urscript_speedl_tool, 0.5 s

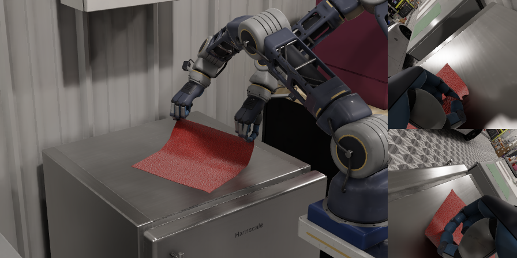R 150 672 1557, -1 100 -1, -63 -2 -78, 0, tips 14 29 90, 17 39 91, 5 38 53, -8 36 47. L -35 671 1705, -11 99 7, 63 1 78, 0, tips 15 -32 90, 16 -41 92, 5 -38 53, -9 -36 47. Camera 745, 0 38 93, 100 -1 0

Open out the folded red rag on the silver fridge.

speedl(in_tool([-0.001, -0.044, 0.040, -0.61, 0.01, 0.00]), a=5) # right
rq_move(255) # right
set_thumb([0.000, 0.000, 0.000]) # right
set_index([0.000, -0.001, -0.002]) # right
set_middle([0.000, 0.000, 0.000]) # right
set_ring([0.000, 0.000, 0.000]) # right
speedl(in_tool([-0.004, 0.036, 0.040, 0.62, 0.20, -0.03]), a=5) # left
rq_move(255) # left
set_thumb([0.000, 0.000, 0.000]) # left
set_index([0.000, 0.000, 0.000]) # left
set_middle([0.000, 0.000, 0.000]) # left
set_ring([0.000, 0.000, 0.000]) # left
